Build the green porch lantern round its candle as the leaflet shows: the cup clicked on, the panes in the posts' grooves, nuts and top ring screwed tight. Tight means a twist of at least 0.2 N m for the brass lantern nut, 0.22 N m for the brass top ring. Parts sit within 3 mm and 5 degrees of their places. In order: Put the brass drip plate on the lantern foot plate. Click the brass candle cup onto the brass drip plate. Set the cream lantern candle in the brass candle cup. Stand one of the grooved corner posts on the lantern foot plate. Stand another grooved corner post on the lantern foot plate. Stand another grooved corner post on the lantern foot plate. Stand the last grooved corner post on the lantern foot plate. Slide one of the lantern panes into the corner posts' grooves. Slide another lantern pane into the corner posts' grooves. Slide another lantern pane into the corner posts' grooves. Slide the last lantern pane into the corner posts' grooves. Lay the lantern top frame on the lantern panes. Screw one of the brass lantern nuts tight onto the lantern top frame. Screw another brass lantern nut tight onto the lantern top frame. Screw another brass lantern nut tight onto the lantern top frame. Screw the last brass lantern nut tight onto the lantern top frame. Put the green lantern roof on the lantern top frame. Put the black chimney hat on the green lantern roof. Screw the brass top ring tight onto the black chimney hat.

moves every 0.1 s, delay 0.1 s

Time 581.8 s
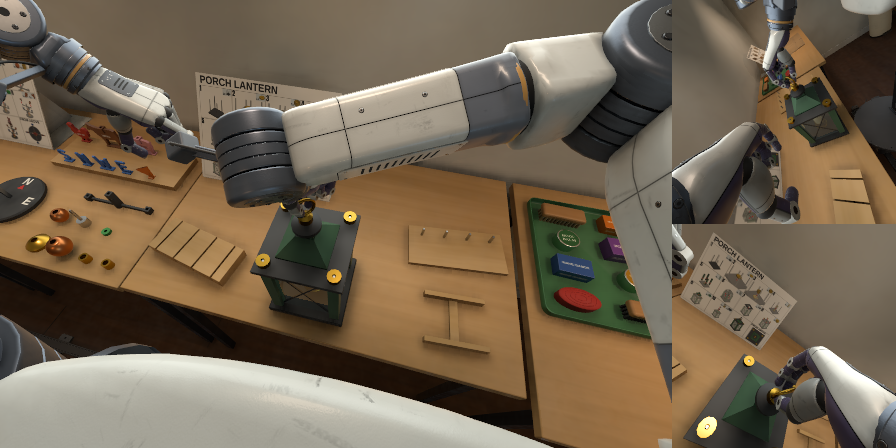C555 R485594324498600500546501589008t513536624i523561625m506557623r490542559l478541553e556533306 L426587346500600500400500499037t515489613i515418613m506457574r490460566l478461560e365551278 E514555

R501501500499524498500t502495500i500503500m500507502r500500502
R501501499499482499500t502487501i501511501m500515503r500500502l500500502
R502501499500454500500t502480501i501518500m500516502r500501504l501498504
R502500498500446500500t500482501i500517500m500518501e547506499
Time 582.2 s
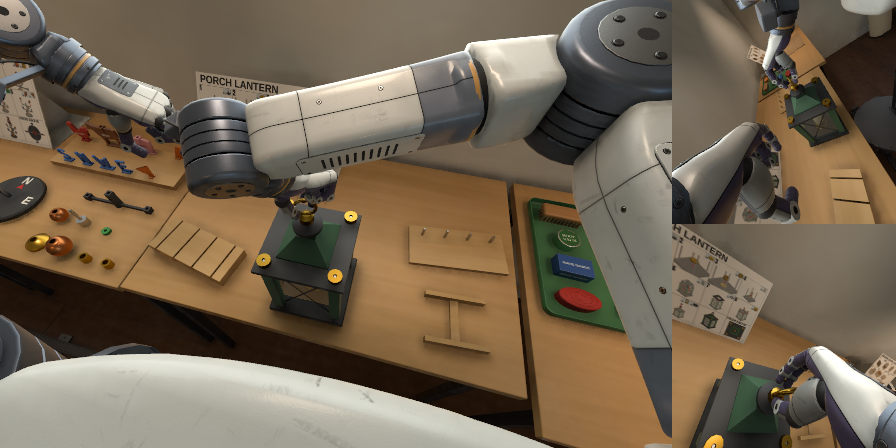C555 R485594324499600500539501592031t515524624i524571626m506570626r490542562l478540556e558533306 L426587346500600500400500499037t515489613i515418613m506457574r490460566l478461560e366550279 E514555

R501499497500445500500r500500502l501499503
R499500497500445500500t500495500r500499501l500500502
R500500498501460500500r500499501
R500500499501481501500r500499501
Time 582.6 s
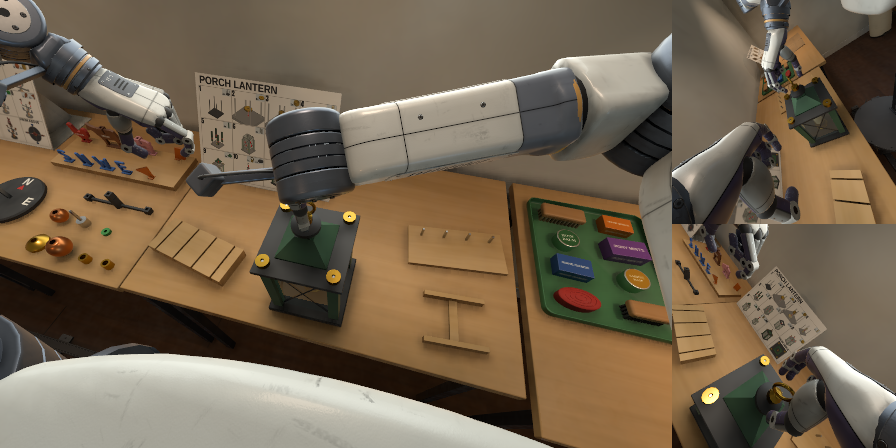C555 R485594323500600500470500595053t515513625i524581625m506581626r490541564l479539559e576537304 L426587346500600500400500499037t515489613i515418613m506457574r490460566l478461560e365551279 E514555

R500500500r500499501
hold
Rr500499501
R500500500499494500500
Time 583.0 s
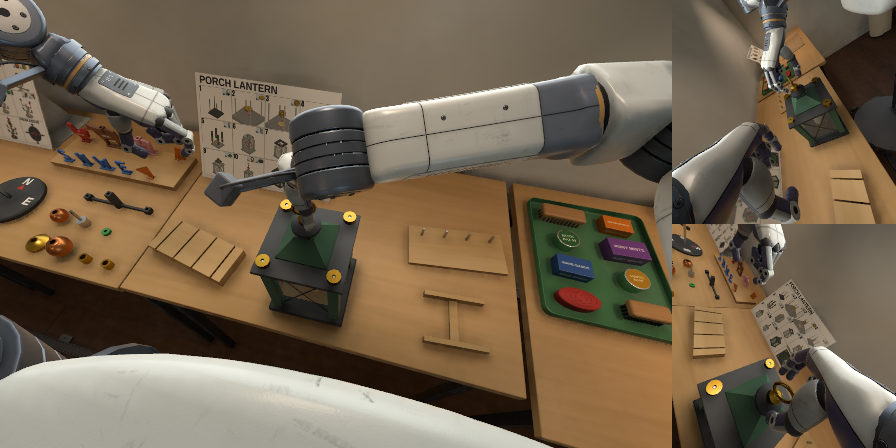C555 R485594323499600500465499594054t515512625i524581625m506582626r490540566l479539559e578538304 L426587346500600500400500499037t515489613i515418613m506457574r490460566l478461560e365551279 E514555

R501500499499474499500
R501500498500457500500e531506490
R502500499501453501500e527495489
R502500499501457501500e516481490
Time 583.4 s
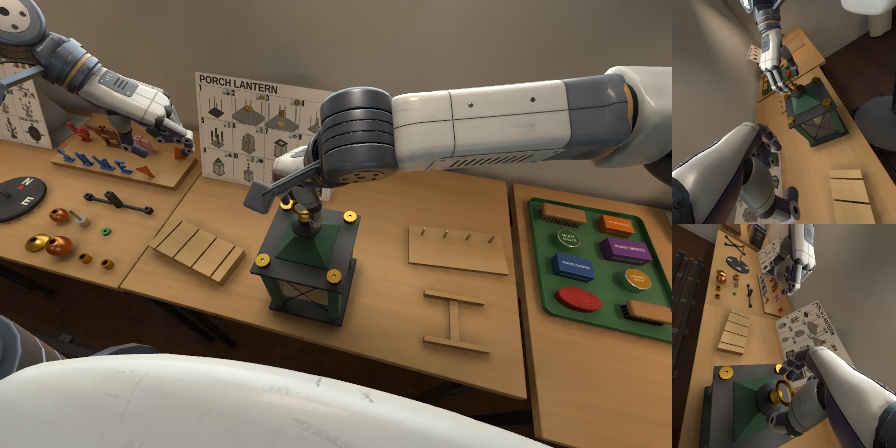C555 R485594322500600500426500567054t515512625i524581625m506582626r490540566l479539559e586538301 L426587346500600500400500499037t515489613i515418613m506457574r490460566l478461560e365550279 E514555

R501499500500460501500
R501500500500461501500
R501500500500461501500
R502500501500458500500
